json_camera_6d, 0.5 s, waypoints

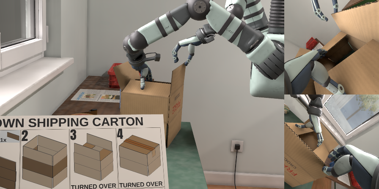R 155 -131 1670, -24 93 27, -92 -31 24, 29, tips 13 19 104, 18 61 106, 3 60 105, -10 61 102. L 16 -30 1604, 10 97 22, -19 24 -95, 81, tips 12 31 89, 18 -111 89, 4 -110 91, -11 -111 87. Base. Camera 1274, 4 -98 -22
{"right": {"position": [0.155, -0.131, 1.670], "rotation": [-0.304, 0.195, -0.932, -0.922, -0.306, 0.237], "gripper": 0.029, "thumb": [0.013, 0.019, 0.104], "index": [0.018, 0.061, 0.106], "middle": [0.003, 0.060, 0.105], "ring": [-0.010, 0.061, 0.102]}, "left": {"position": [0.016, -0.030, 1.604], "rotation": [0.976, -0.052, -0.212, -0.194, 0.239, -0.952], "gripper": 0.081, "thumb": [0.012, 0.031, 0.089], "index": [0.018, -0.111, 0.089], "middle": [0.004, -0.110, 0.091], "ring": [-0.011, -0.111, 0.087]}, "base": [0.000, 0.000, 0.000]}

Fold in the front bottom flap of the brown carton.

{"right": {"position": [0.154, -0.160, 1.670], "rotation": [-0.449, 0.079, -0.890, -0.876, -0.233, 0.422], "gripper": 0.025, "thumb": [0.013, 0.020, 0.105], "index": [0.018, 0.059, 0.105], "middle": [0.003, 0.059, 0.105], "ring": [-0.010, 0.060, 0.102]}, "left": {"position": [0.017, -0.026, 1.604], "rotation": [0.975, -0.055, -0.215, -0.196, 0.241, -0.950], "gripper": 0.081, "thumb": [0.013, 0.030, 0.090], "index": [0.019, -0.109, 0.090], "middle": [0.004, -0.110, 0.091], "ring": [-0.011, -0.112, 0.087]}, "base": [0.000, 0.000, 0.000]}
